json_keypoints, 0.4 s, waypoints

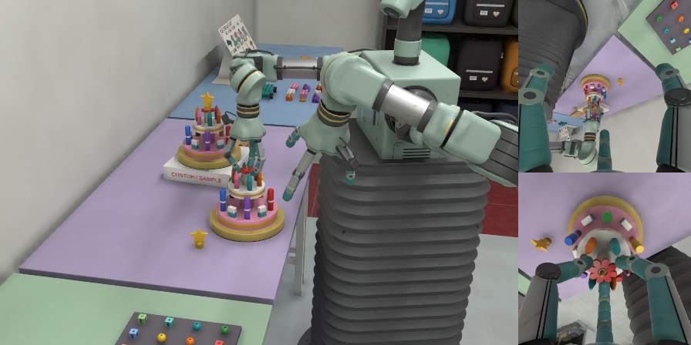R 422 -20 168, 2 3 -100, -99 -16 -2, 36, tips 0 -26 146, 22 12 146, -23 13 147. L 323 380 341, 17 -39 -91, 61 76 -22, 142, tips 0 82 147, 71 -41 147, -71 -41 147. Base. Camera 511 1413 831, -8 -90 -43, -100 8 1
{"right": {"points": [419.7, -23.4, 287.8, 449.3, -15.7, 168.4, 394.0, -24.8, 167.2], "thumb": [0.0, -26.4, 146.3], "index": [22.2, 12.5, 146.5], "middle": [-23.0, 12.8, 146.7]}, "left": {"points": [303.4, 427.1, 450.0, 373.2, 441.7, 323.9, 273.6, 318.7, 358.8], "thumb": [0.0, 82.0, 146.6], "index": [71.1, -41.0, 146.5], "middle": [-71.1, -41.1, 146.5]}, "base": [0.0, 0.0, 0.000]}

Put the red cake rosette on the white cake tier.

{"right": {"points": [419.8, -23.3, 287.8, 450.3, -15.5, 168.4, 393.3, -24.8, 167.2], "thumb": [0.0, -28.5, 146.3], "index": [23.3, 13.5, 146.6], "middle": [-24.0, 13.9, 146.7]}, "left": {"points": [303.3, 427.2, 450.0, 373.0, 441.7, 323.9, 273.5, 318.7, 358.8]}, "base": [0.0, 0.0, -0.001]}
